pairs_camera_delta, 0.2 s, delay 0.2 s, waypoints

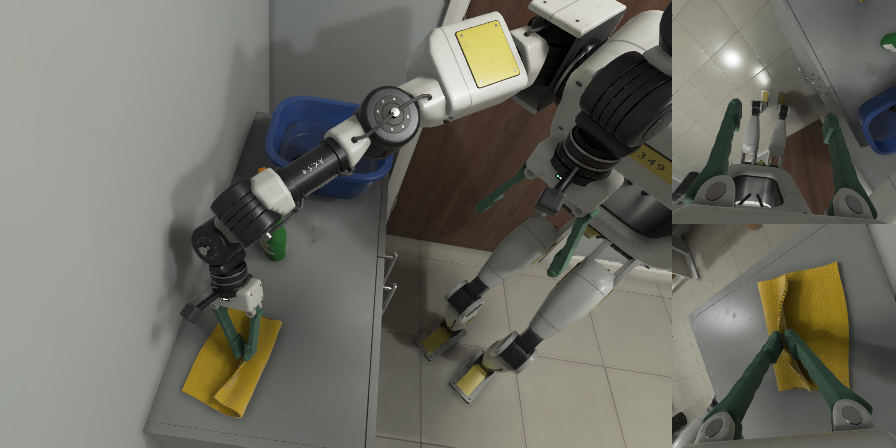R -176 244 814, 6 89 45, -93 -12 35, 3. L 280 16 640, -12 58 80, -62 -68 40, 124. Camera 861, 12 -58 -80

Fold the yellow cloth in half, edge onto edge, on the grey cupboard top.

R: position x=-46 y=-12 z=+9 rotation rx=+3.5 ry=-7.7 rz=+6.6 grip=+2 | L: position x=+0 y=+0 z=+0
